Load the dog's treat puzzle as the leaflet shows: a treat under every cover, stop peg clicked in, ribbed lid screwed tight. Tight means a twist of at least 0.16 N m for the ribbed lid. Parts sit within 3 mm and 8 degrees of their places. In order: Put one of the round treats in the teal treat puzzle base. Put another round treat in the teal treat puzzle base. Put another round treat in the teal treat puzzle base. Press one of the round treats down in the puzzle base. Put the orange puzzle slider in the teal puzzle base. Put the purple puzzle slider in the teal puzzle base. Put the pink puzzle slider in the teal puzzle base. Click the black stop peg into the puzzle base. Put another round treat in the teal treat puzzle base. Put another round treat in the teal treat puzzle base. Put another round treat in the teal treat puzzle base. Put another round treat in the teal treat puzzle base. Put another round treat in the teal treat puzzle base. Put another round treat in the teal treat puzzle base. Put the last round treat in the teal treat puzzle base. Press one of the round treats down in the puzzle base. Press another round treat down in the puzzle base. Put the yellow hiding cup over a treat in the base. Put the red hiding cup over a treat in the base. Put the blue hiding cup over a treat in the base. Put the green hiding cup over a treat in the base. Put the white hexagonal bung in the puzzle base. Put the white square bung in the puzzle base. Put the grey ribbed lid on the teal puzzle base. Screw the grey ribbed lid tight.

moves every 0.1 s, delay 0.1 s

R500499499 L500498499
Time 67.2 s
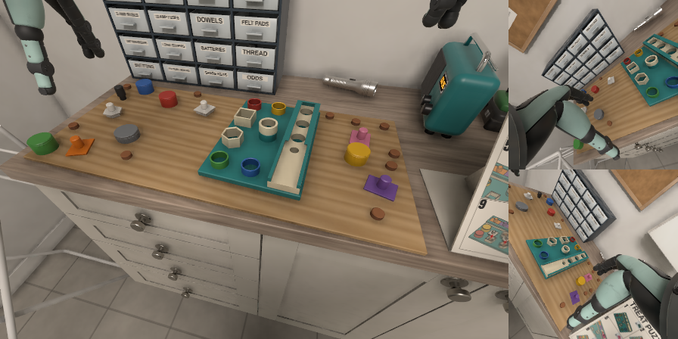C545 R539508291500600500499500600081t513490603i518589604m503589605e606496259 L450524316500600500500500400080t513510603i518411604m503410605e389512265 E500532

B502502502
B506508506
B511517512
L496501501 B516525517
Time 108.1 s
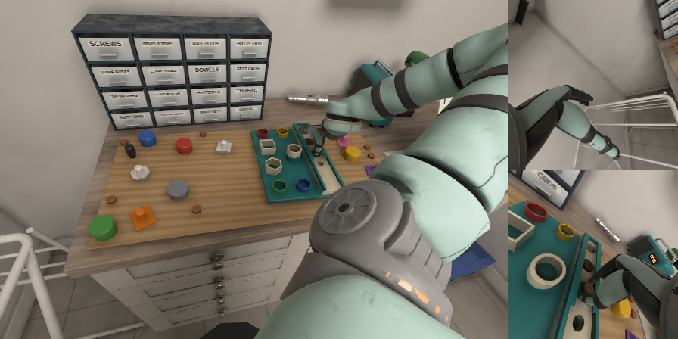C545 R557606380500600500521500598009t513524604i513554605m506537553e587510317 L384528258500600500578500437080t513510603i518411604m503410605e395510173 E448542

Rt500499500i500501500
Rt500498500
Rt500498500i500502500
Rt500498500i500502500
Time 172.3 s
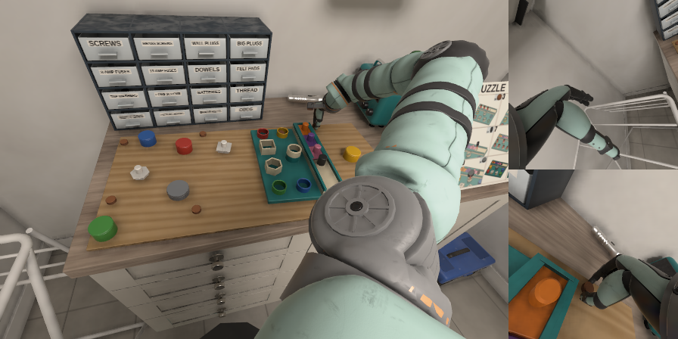C545 R564609420500600500504500600009t513524604i513555605m506537557e579528334 L384528258500600500578500437080t513510603i518411604m503410605e395510173 E448542

R482461491
R473467488
R465476486t500505499i501496499
R460484484t500506499i501495499m500501499
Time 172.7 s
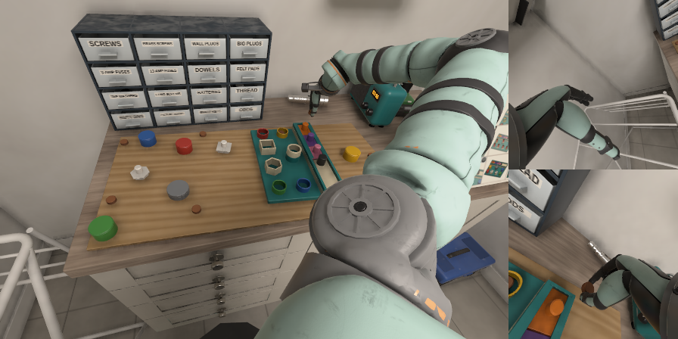C545 R553595417500600501504499600009t513524604i513555605m506536557e582524330 L384528258500600500578500437080t513510603i518411604m503410605e395510173 E448542

R458492483t500507499i501494499m500501498
R458497483i501493499
R458501483t501507498m500500498
R459504483t501508498i501492498m500500498
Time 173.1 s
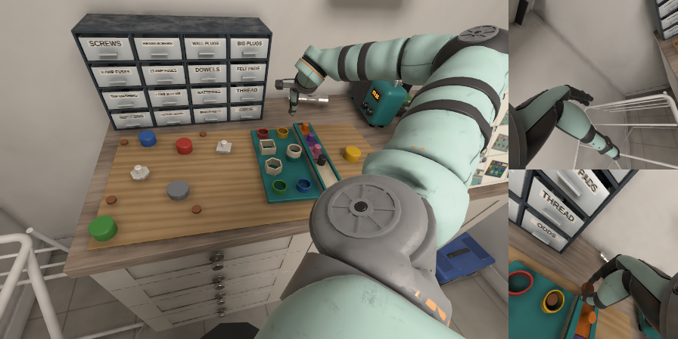C545 R534593409500600500504500600009t512525604i513555605m506537555e580524333 L384528258500600500578500437080t513510603i518411604m503410605e395510173 E448542

R459509483
R461513484
R473519488
R487522493500500501500
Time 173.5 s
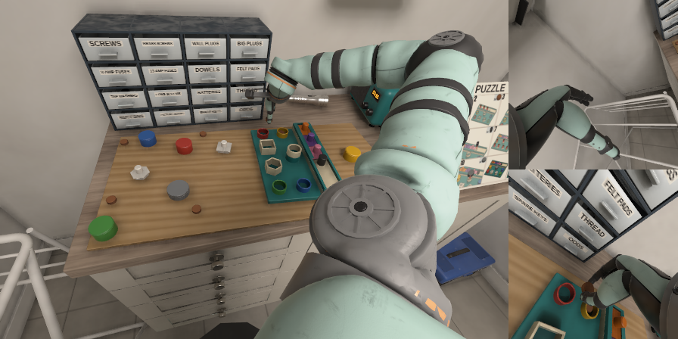C545 R519600404501600500504500600009t512525604i513555605m506537553e574528338 L384528258500600500578500437080t513510603i518411604m503410605e395510173 E448542

R495517497t501506498i501494498
R500509498t501504499i501496499m500500501
R501503498m500500502
Ri500496499
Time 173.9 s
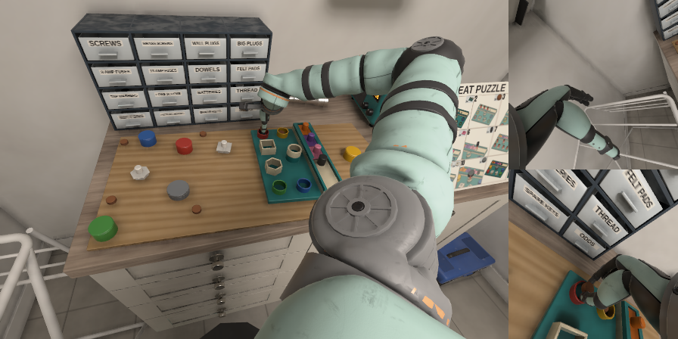C545 R517606403500600500504500600009t513525604i513555605m506537554e573530340 L384528258499600500578500437080t513510603i518411604m503410605e395510173 E448542

Rm500500502
hold
Rt500503500i500497500
R500499498t500501500i500499500
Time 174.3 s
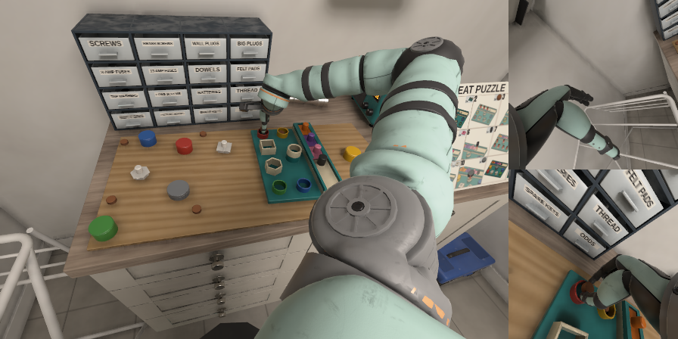C545 R517606403500600500504500600009t513524604i513556605m506537556e573530340 L384528258500600500578500437080t513510603i518411604m503410605e395510173 E448542

R500500498t500499500i501500500m500500499
Rt500499500i500501500
Rt500498500i500502500
Rt500497500i500503500
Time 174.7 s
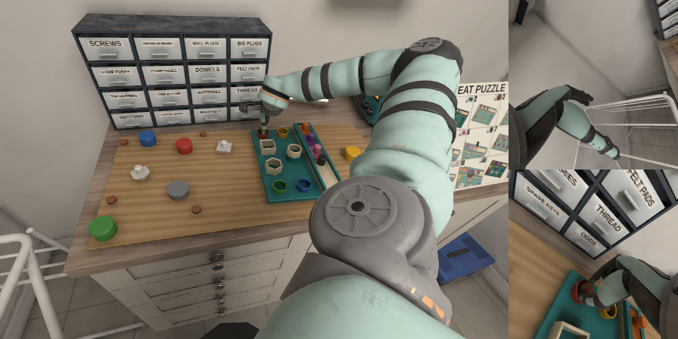C545 R517606403500600500504500600012t513523605i513557605m506537555e572530340 L384528258500600500578500437080t513510603i518411604m503410605e395510173 E448542

Rt500493500i500506500m500500501
Rt500493500m500499504
Rm500500505
Ri500502500m500500505
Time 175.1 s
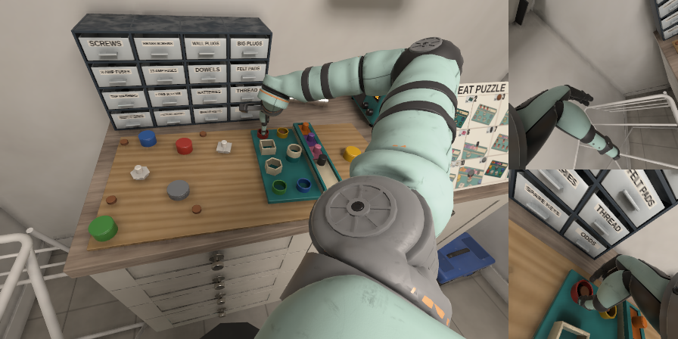C545 R517606403500600500504500600021t512516605i513563605m506537558e572530340 L384528258500600500578500437080t513510603i518411604m503410605e395510173 E448542

Rm500500504
R499498498
R495496498500497500500
R488494499500493500500
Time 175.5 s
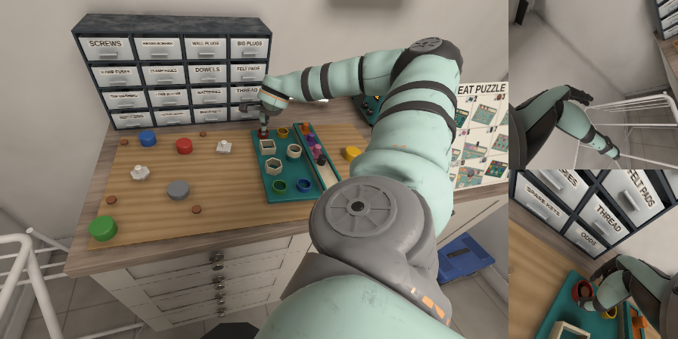C545 R516606403500600500502500600022t512515605i513563605m506536562e572530340 L384528258500600500578500437080t513510603i518411604m503410605e395510173 E448542

R475495499500489500500
R464497499500485500500e482506511
R460500500500484500500e479507512
R459501499501485500500e478509512
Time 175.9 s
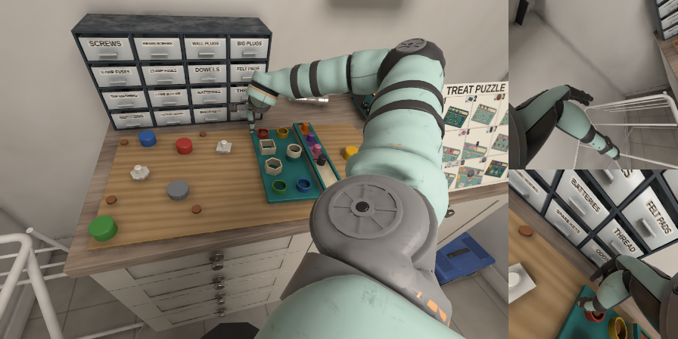C545 R502606403500600499481501598022t512515605i513564605m506536562e566533344 L384528258500600500578500437080t513510603i518411604m503410605e395510173 E448542

R460502499501485500500e477509511
R460502499500484501500
R460503499500484501500
R461504499501484500500
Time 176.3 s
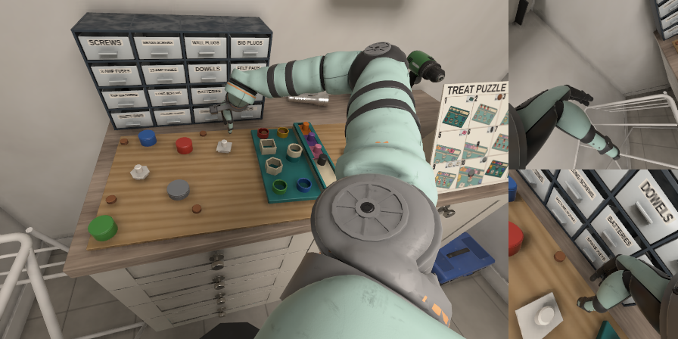C545 R484607403500600499458501591022t512515605i513564605m506536562e556537349 L384528258499600500578500437080t513510603i518411604m503410605e395510173 E448542

R463505499501485500500
R466506499500486501500
R477506499500489501500
R489505499501494501500
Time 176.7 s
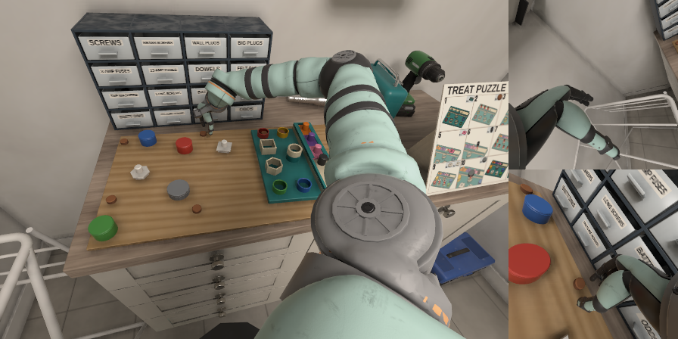C545 R470611403500600499440501580022t512515605i513564605m506537562e546541351 L384528257500600500578500437080t513510603i518411604m503410605e396510173 E448542

R496502499
hold
R501498499500500500500
hold
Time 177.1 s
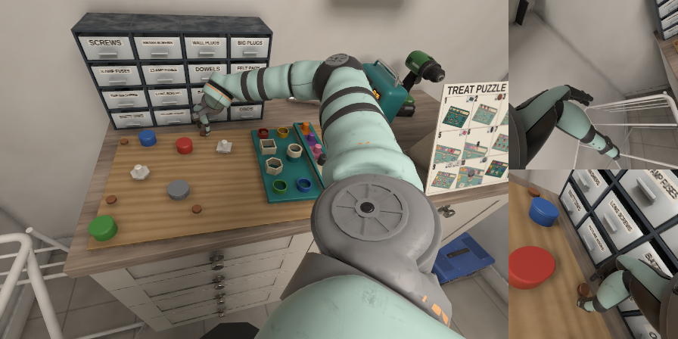C545 R469612403500600500439500579022t512515605i513564605m506537562e545542352 L384528257500600500578500437080t513510603i518411604m503410605e395510173 E448542

hold
R499504499t500503500i500497500
R499509500t500506500i500495500
R500506500i500495500
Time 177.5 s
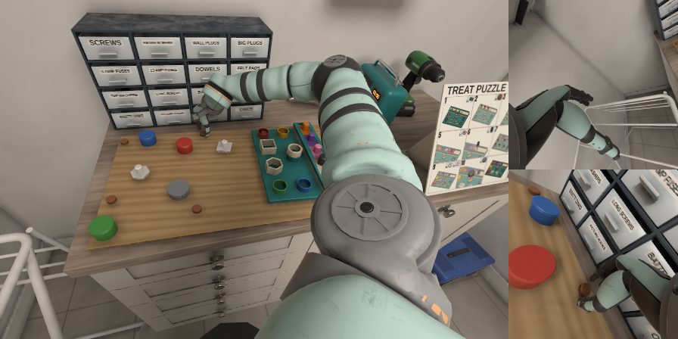C545 R468613404500600500439500579020t513517605i513562605m506537562e544543352 L384528258500600500578500437080t513510603i518411604m503410605e396510173 E448542

Rt500505500i500495500
Rt500504500i500495500
Rt500500499i500498500
Rt500505499i500494499m499500499
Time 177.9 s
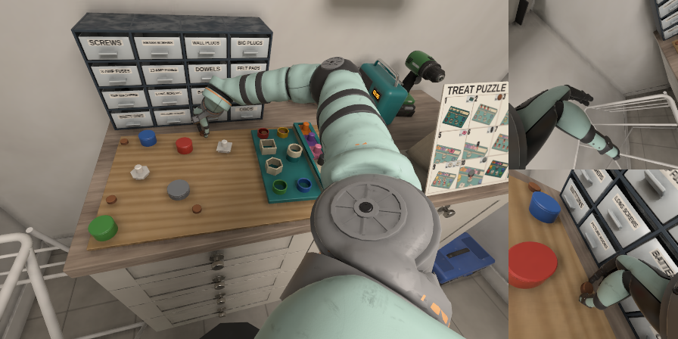C545 R468615404500600500439500579012t513523604i513557606m506536562e544544352 L384528257500600500578500437080t513510603i518411604m503410605e396510173 E448542

Rt501508498i501491498m500500497
hold
Rm500500497
R504495497t500507499m500500497
R511490495i501492498
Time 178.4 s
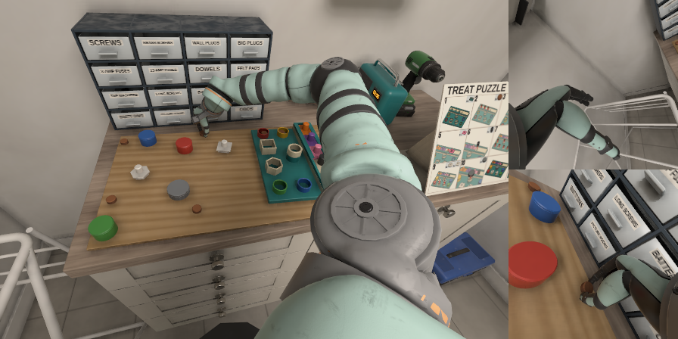C545 R468615404500600500439500579009t513524604i513555605m506537559e545543352 L384528257500600500578500437080t513510603i518411604m503410605e396510173 E448542

R523486491m500500497
R533484487
R537484485
R538485485t501508498i501493498m500500498
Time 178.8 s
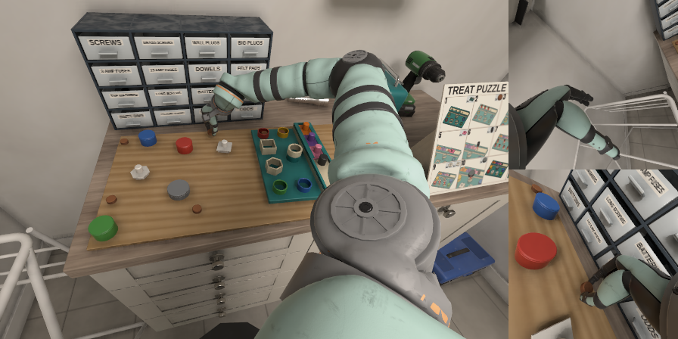C545 R480609400500600501439499579009t512524604i513554605m506537556e558537348 L384528257500600500578500437080t513510603i518411604m503410605e396510173 E448542

R538487485
R538488485
R539488485m500501499
R539489485
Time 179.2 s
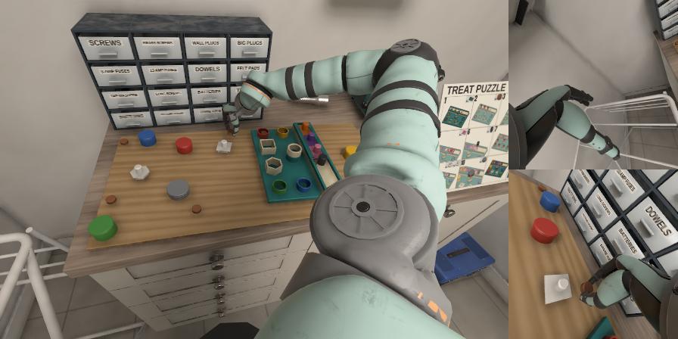C545 R496604394500600501439499579009t513524604i513554605m506537554e572530340 L384528258500600500578500437080t513510603i518411604m503410605e395510173 E448542

R539491484
R539494484
R536498486
R530502488
